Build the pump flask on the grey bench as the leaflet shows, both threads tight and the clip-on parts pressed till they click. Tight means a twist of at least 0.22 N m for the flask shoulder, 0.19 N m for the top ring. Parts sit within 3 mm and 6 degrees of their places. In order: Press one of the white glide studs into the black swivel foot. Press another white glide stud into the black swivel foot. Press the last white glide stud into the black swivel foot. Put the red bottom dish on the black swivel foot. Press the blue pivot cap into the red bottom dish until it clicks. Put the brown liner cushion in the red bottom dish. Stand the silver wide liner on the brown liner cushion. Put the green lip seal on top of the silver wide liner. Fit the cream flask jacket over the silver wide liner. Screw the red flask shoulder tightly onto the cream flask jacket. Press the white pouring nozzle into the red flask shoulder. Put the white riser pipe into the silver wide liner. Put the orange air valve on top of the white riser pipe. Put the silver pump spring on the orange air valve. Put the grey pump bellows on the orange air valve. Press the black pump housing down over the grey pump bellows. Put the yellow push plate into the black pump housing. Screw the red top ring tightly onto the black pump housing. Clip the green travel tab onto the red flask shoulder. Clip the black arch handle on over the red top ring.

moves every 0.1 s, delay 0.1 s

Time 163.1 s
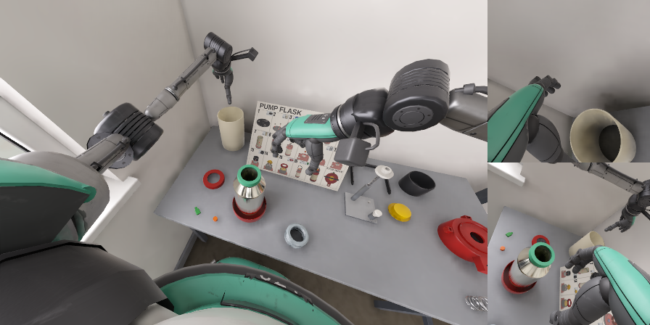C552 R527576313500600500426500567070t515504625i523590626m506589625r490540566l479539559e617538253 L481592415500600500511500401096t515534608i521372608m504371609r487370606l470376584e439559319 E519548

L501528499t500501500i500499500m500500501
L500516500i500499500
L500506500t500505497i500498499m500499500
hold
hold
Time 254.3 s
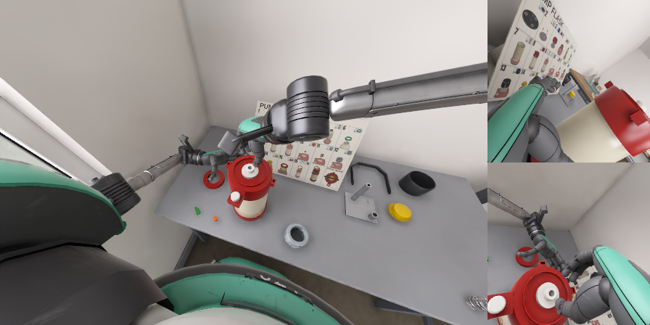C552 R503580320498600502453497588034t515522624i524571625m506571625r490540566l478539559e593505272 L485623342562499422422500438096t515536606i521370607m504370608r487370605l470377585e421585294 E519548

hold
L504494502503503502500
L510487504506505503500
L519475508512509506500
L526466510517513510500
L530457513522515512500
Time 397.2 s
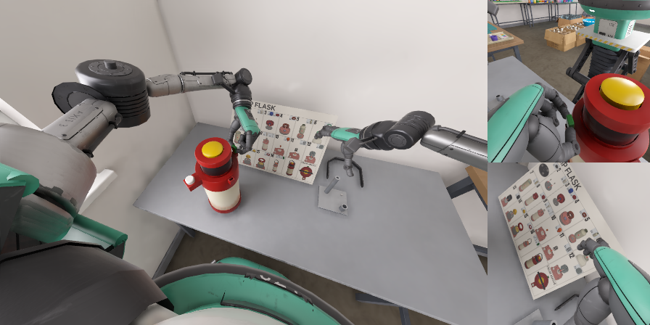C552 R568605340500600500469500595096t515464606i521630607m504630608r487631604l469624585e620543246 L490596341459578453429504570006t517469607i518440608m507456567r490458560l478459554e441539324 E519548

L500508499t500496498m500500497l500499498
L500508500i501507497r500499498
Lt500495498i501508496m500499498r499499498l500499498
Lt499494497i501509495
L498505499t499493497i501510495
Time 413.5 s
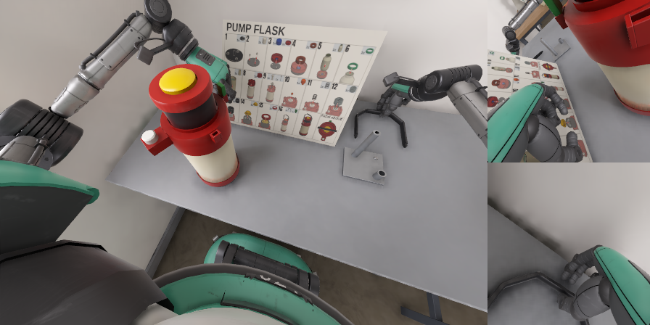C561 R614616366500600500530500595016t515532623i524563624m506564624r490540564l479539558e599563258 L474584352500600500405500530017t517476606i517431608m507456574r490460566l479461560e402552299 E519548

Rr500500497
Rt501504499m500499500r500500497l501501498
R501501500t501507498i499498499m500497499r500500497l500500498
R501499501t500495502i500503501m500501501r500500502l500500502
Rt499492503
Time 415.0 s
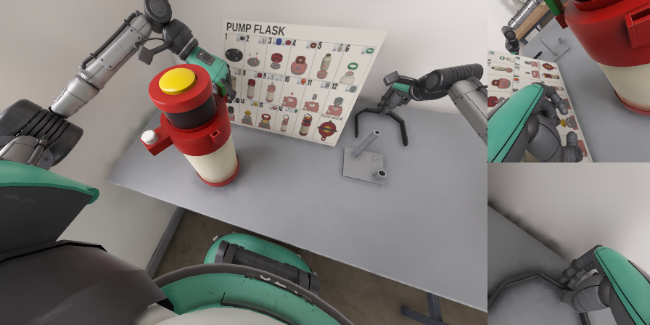C561 R614616366500600500530500595004t515536625i524555626m507556626r490541566l479539560e599562258 L474584352500600500405500530017t517476606i517431608m507456574r490460566l479461560e402552299 E519548

Rt501511496i499495498m499497498r500500498l500500498
Rt501516495i498493498m499495497r500500497
Rt502516495i498493497l501500497
Rr500500497
Rm500494497r500500497l501501497
hold
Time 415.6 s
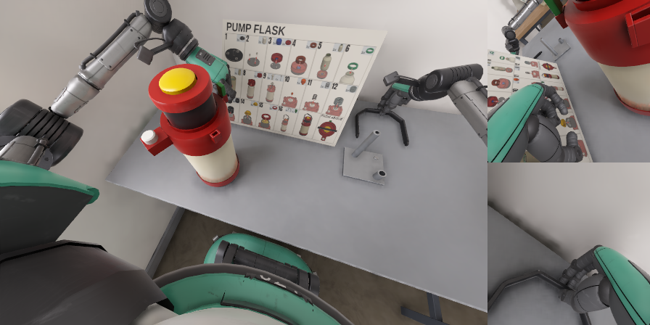C561 R614616366500600500530500595002t515538625i524555626m506555625r491540562l479539556e599562258 L474584352500600500405500530017t517476606i517431608m507456574r490460566l479461560e402552299 E519548

Rr499500497l500500498
R500500500l500500498
R500495500r500501497l500500498
R500490500499499500500
R500484501r500501498l500501498
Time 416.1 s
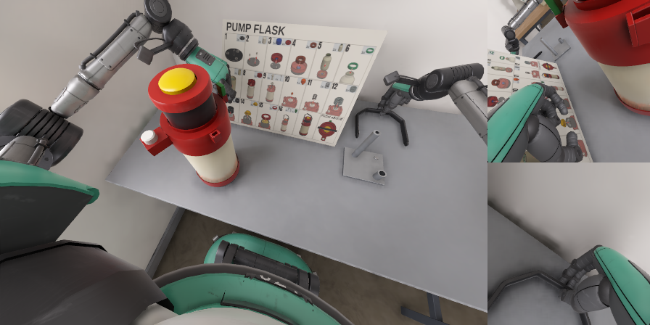C561 R614615365500600500529500596002t515538625i524555626m507555625r490541558l479540553e599562258 L474584352500600500405500530017t517476606i517431608m507456574r490460566l479461560e402552299 E519548

R500484500
R500489499
Rt501514495r499501499l500501499
hold
hold
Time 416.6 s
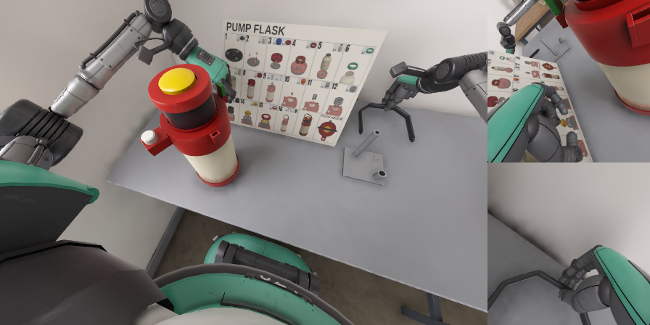C561 R614610365500600499529501596002t515538625i524555626m507555625r490542556l478542551e600561258 L474584352500600500405500530017t517476606i517431608m507456574r490460566l479461560e402552299 E519548

R497493499502498501500
R494486497504496503500
R490473494506492507500
R486463492508488510500
R482453490511485512500
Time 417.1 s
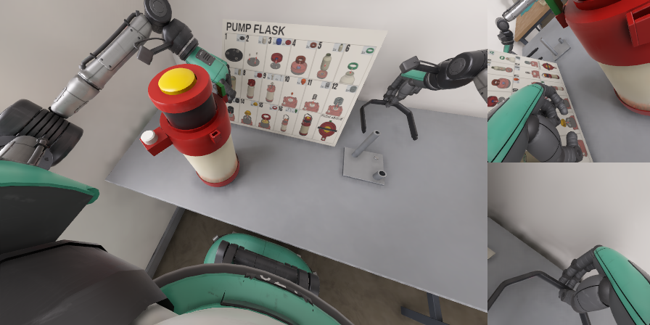C561 R610601364492599507519495598002t515538625i524555626m507555625r490542556l478542551e604561252 L474584352500600500405500530017t517476606i517431608m507456574r490460566l479461560e402552299 E519548

R479449489512483514500e516496480
R479447489512483514500
R479447490513482515500
R478448489513482515500
R478448489512482515500
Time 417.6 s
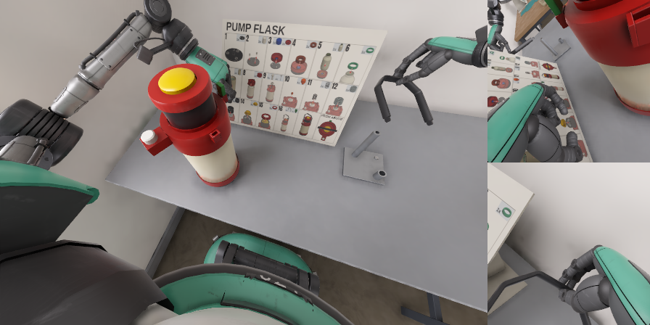C561 R600578360468593520497478597002t515538625i524555625m507555625r490542556l478542551e610560246 L474584352500600500405500530017t517476606i517431608m507456574r490460566l479461560e402552299 E519548

R475449489512482515500
R472451489513482515500
R469455487513482515500
R467457486513482515500
R464461485513482515500
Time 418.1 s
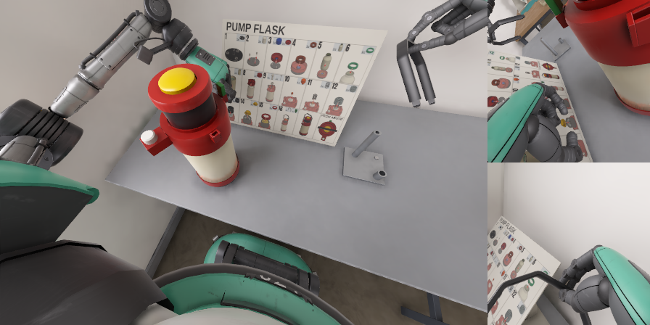C561 R584551353438574524475452584002t515538625i524555625m507556625r490542556l478542551e608562247 L474584352500600500405500530017t517476606i517431608m507456574r490460566l479461560e402552299 E519548

R461463485513482515500
R458467484512482515500
R456469484512482514500
R456470483512482514500e482511512
R456470483512483514500e480510514
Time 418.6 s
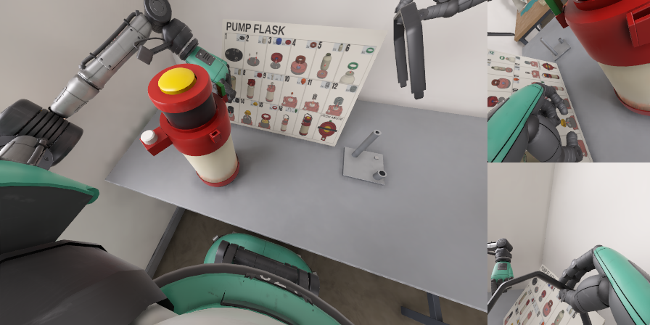C561 R565535345418554516468431565002t515538625i524555625m507556625r490542556l478542551e602567251 L474584352500600500405500530017t517476606i517431608m507456574r490460566l479461560e402552299 E519548

R455470484512483514500e476510516
R455471484512483514500e472509519
R455470484513482515500e470507520
R455470484513482515500
R454470485512483514500e471501521
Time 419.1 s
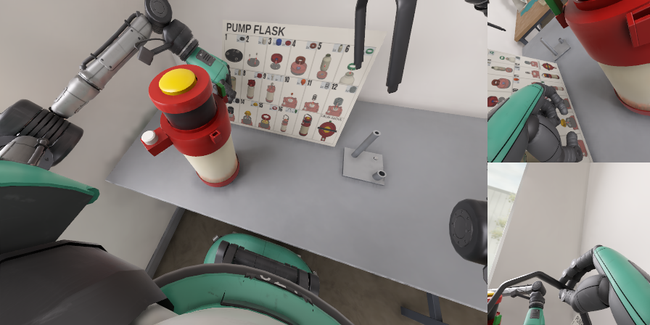C561 R540518335404528496473411536002t515538625i524555625m507556625r490542556l478542551e587572261 L474584352500600500405500530017t517476606i517431608m507456574r490460566l479461560e402552299 E519548

R454470485512483514500e473497520
R454470485512483514500
R455470484512483514500
R456472485512484513500
R461474487510486511500e473486518
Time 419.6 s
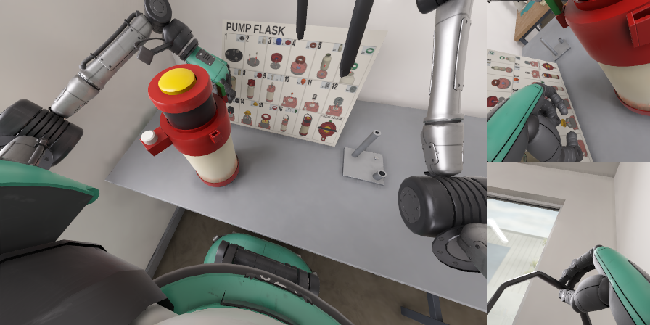C561 R518502326404508472488401510002t515538625i524555625m507556625r490542556l478542551e570569271 L474584352500600500405500530017t517476606i517431608m507456574r490460566l479461560e402552299 E519548

R471480490508489509500t503514495i499493498m499493496r500501500e488485513
R482487494505493506500e498488508
R492494497e499494503
R497498499
hold
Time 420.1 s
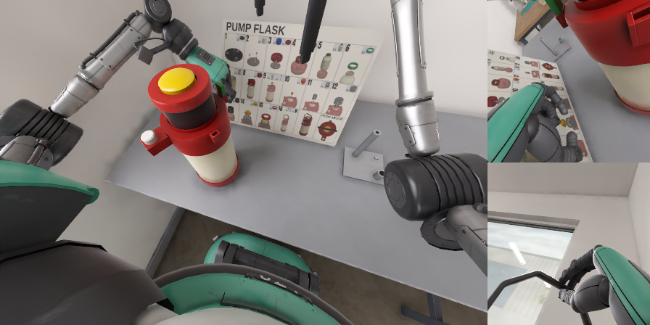C561 R509496323408502462497400502002t515538625i524554626m506555625r490543556l478542551e566564275 L474584352500600500405500530017t517476606i517431608m507456574r490460566l479461560e402552299 E519548

hold
hold
B500500504
B498500516
B496500534
B494500551
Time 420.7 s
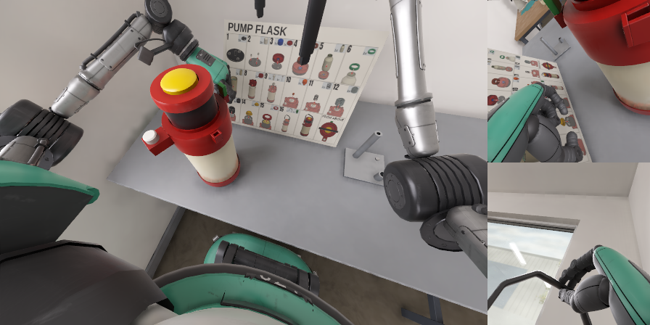C561 R509497323408502462497400502002t515538625i524554626m506555625r490543556l478542551e566564275 L474584352500600500405500530017t517476606i517431608m507456574r490460566l479461560e402552299 E519548

Rt502515495m500494497 B493500563
B492500570
B492499571
B493499565
B494499554
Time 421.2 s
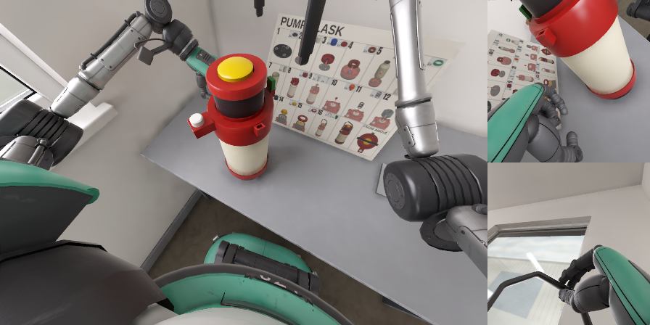C561 R509497323408502462497400502002t515538625i524554626m507555625r490543556l478542551e565564276 L474584352500600500405500530017t517476606i517431608m507456574r490460566l479461560e400552297 E519548

B496500538
B498500519
hold
hold
hold
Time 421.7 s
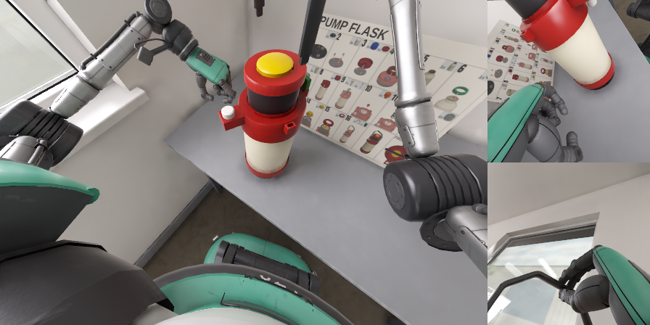C561 R509497323408502462497400502002t515538625i524554626m507555625r490543556l478542551e566564275 L474584352500600500405500530017t517476606i517431608m507456574r490460566l479461560e402552299 E519548

hold
R499499499
hold
hold
R500505500
R500512499e504505496
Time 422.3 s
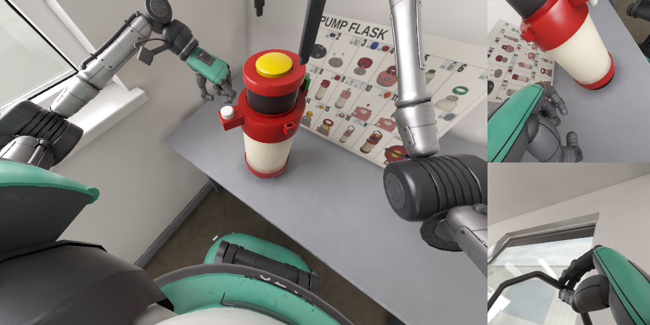C561 R509497323408502462497400502002t515538625i524554626m507555625r490543556l478542551e566565275 L474584352500600500405500530017t517476606i517431608m507456574r490460566l479461560e402552299 E519548

R501524499e505511492
R502534499e503515490
R501542500e500518488
R501540500
R500531499500499500500
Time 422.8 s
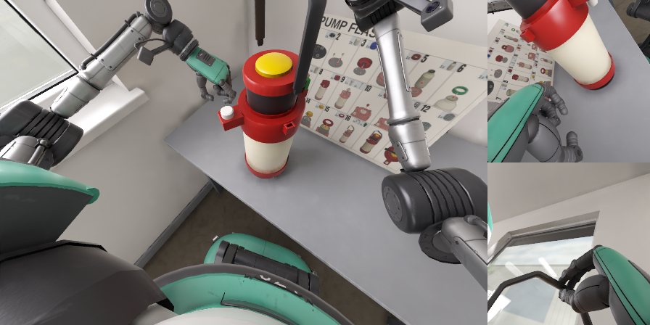C561 R509512323407502462497400502002t515538625i524554626m507555625r490543556l478542551e567572270 L474584352500600500405500530017t517476606i517431608m507456574r490460566l479461560e402552299 E519548

R500520499
hold
hold
R500500499
hold
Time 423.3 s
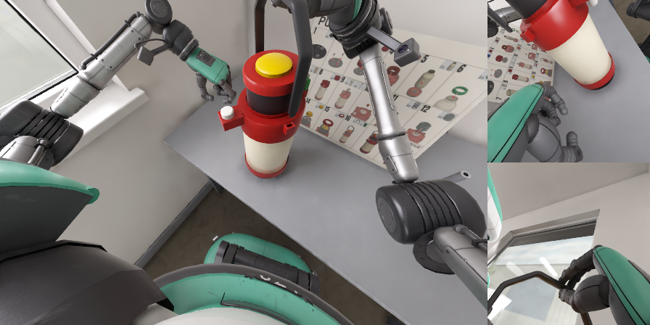C561 R509519323408502461497400502002t515538625i524554626m507555625r490543556l478542551e567574268 L474584352500600500405500530017t517476606i517431608m507456574r490460566l479461560e402552299 E519548

R500500500
R500500499499499500500i498492497m499495498
R498501498498498501500
R497503497497497501500
R497504497498496502500
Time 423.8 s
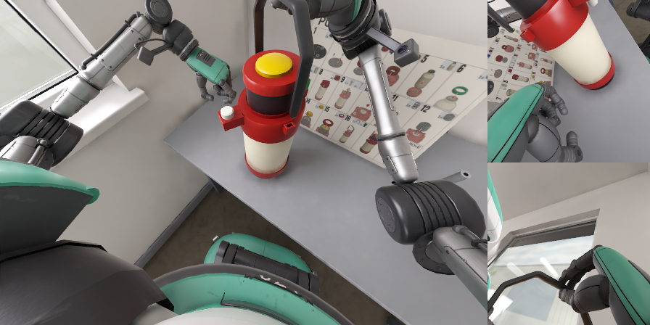C561 R509519322408500460498400504002t515538625i524554626m506556625r490543556l478542551e566575268 L474584352500600500405500530017t517476606i517431608m507456574r490460566l479461560e402552299 E519548

R498504497498497501500
hold
hold
hold
R501501499500501501500
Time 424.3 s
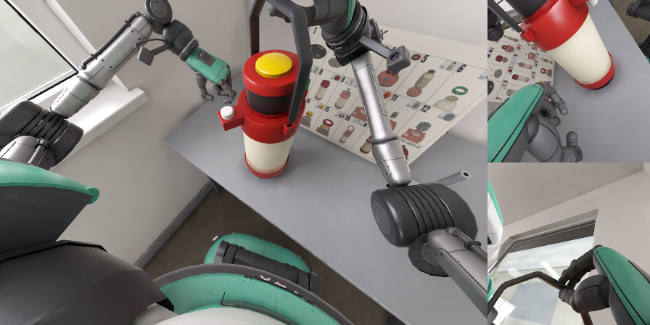C561 R508521321410498457499400506002t515538625i524554626m506556625r490543556l478542551e565575268 L474584352500600500405500530017t517476606i517431608m507456574r490460566l479461560e402552299 E519548

R501503498499501502500
R501502498499501501500
R501500499
hold
R500500500
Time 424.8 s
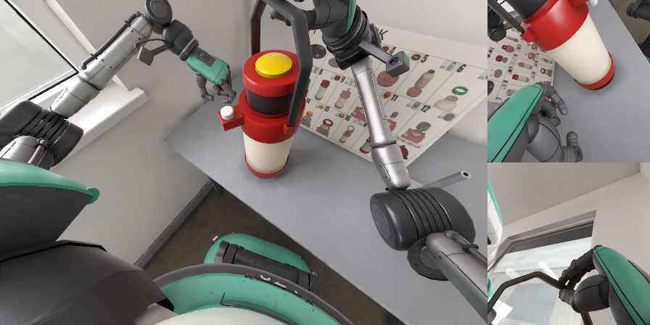C561 R509521321409497458500400507002t515538625i524554626m506556625r490543556l478542551e565577266 L474584352500600500405500530017t517476606i517431608m507456574r490460566l479461560e402552299 E519548

hold
hold
hold
R499499500
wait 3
R500500499500501500500
hold
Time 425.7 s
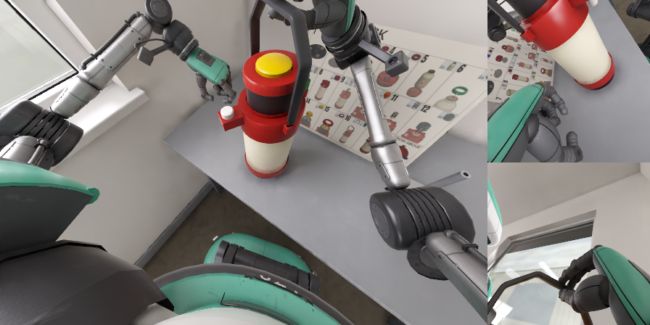C561 R509521321409497458500400507002t515538625i524554626m506556625r490543556l478542551e565577266 L474584352500600500405500530017t517476606i517431608m507456574r490460566l479461560e402552299 E519548

R500500499500501500500
R500500499
R500502499
R500504500
R500505500
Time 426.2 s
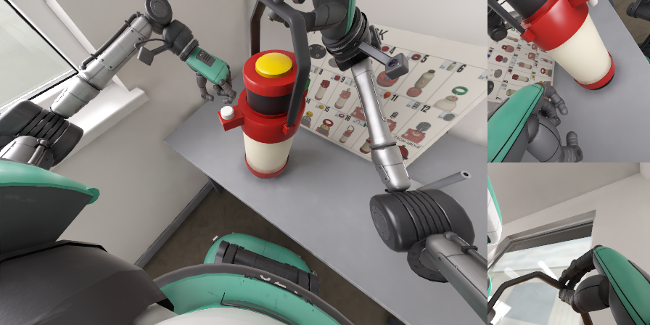C561 R509522321409497459500400507002t515538625i524554626m506556625r490543556l478542551e565578266 L474584352500600500405500530017t517476606i517431608m507456574r490460566l479461560e402552299 E519548

R500504500
hold
hold
R500500499
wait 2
R500501500t503522491i497488495m499490495l500500501
R500504500t505533484i495482492m499485492r500500501
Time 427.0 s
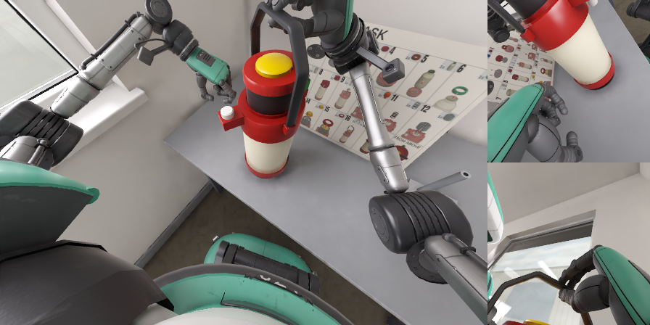C561 R509524321409497459500400507002t515538624i524554626m506556625r490543556l478542551e565578265 L474584352500600500405500530017t517476606i517431608m507456574r490460566l479461560e402552299 E519548

R500506500
R500506500t505533483r500500499l501500500
R499507500t505532484i494481491m499484492
R499508500m498484491
hold
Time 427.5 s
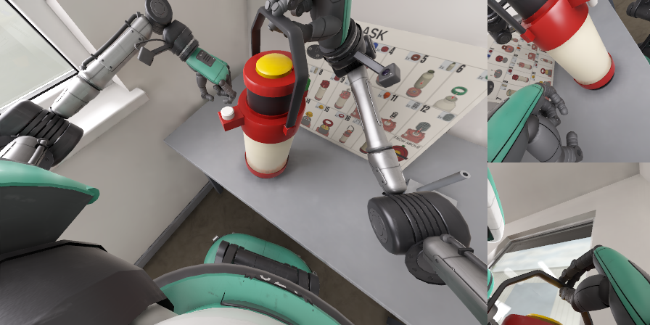C561 R509525321409496459501400507001t515541624i522556626m509557626r490543556l478542551e565579265 L474584352500600500405500530017t517476606i517431608m507456574r490460566l479461560e402553300 E519548

Rt505529485i497478489m495482490
R500506501
hold
Rt504528486m494480490
R500504500
R500501500
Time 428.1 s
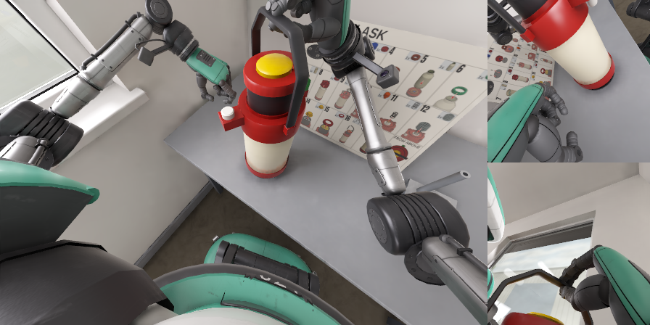C561 R509525321409496459501400507001t516542624i524557626m510558626r490543556l478542551e564579265 L474584352500600500405500530017t517476606i517431608m507456574r490460566l479461560e402553300 E519548

R500500500t502515494i498488496m497489495
Rt500501500i500501500m501500500e504499500
Rt500500499i500502500m501502500
R500501500t500500499i499502500m501502500
Rt500499500i499502500m501501500
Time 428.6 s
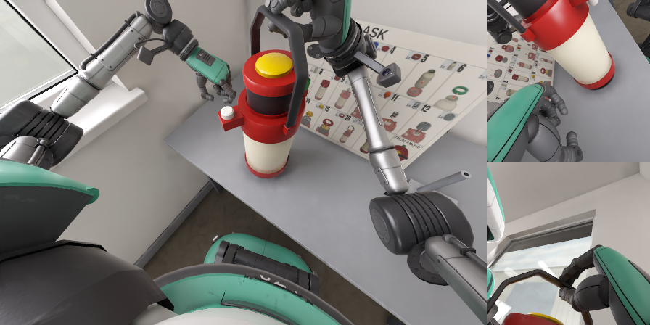C561 R508525321409497459500400507005t516540624i524559626m510560626r490543556l478542551e565578265 L474584352500600500405500530017t517476606i517431608m507456574r490460566l479461560e402552299 E519548

Rt500498500i500502500m501502500
Rt500492500i500506499m500506499r500499504l500498502
Rt500492500i500504499m498504499l500499502
Ri500502499m498501499r500497504l501498505
Rm497498500r500499505l500500504
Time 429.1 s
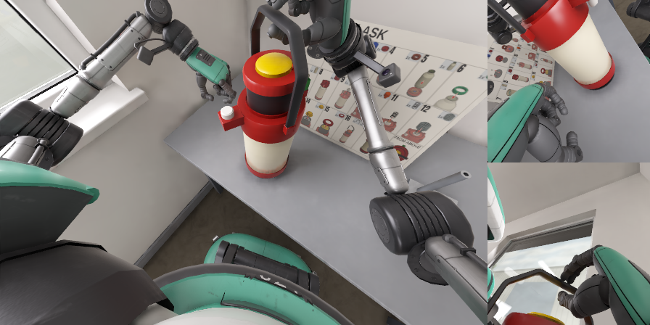C561 R508525321409497459500400507017t515532624i524564625m510565625r490542559l478541553e565578265 L474584352500600500405500530017t517476606i517431608m507456574r490460566l479461560e402552299 E519548

Ri500499500r500499505l500499502
Rm498499500r500501503l500500502
R503500501r500500502
R507500503r500500502
R516500506l501500501
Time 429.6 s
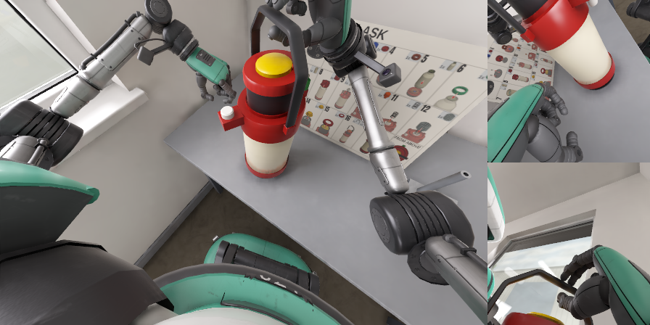C561 R510525321409497459500400507017t515531624i524563625m507563625r490540565l478540558e566578265 L474584352500600500405500530017t517476606i517431608m507456574r490460566l479461560e402552299 E519548

R525500510
R532501513l500500501
R534501514
R529501512l500499501
R521500508
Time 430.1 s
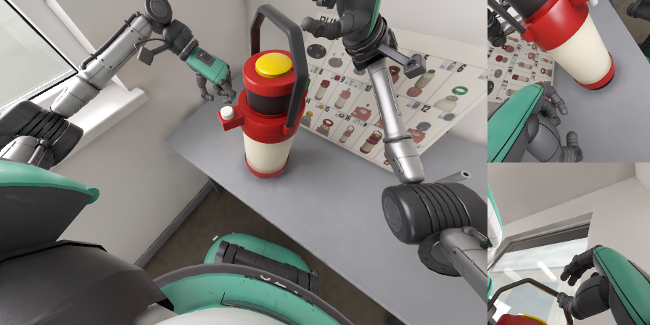C561 R524526328409497459500400507017t515531624i524563625m506563625r490540566l478539559e570572269 L474584352500600500405500530017t517476606i517431608m507456574r490460566l479461560e402552299 E519548

R511500504
R505500502
hold
hold
hold
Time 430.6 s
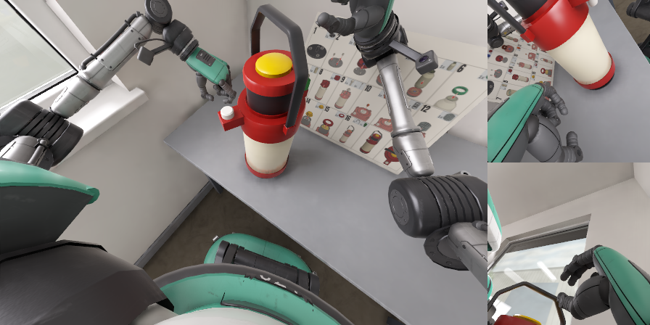C561 R527526329409497459500400507017t515531624i524563625m506563625r490540566l478539559e570571270 L474584352500600500405500530017t517476606i517431608m507456574r490460566l479461560e402552299 E519548

hold
hold
hold
hold
hold
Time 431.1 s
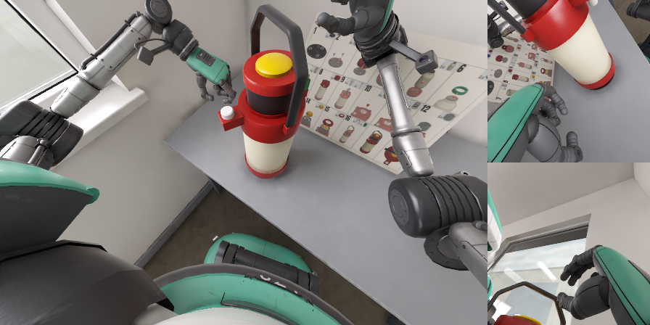C561 R527526329409497459500400507017t515531624i524563625m506563625r490540566l478539559e570571270 L474584352500600500405500530017t517476606i517431608m507456574r490460566l479461560e402552299 E519548

hold
hold
hold
hold
hold
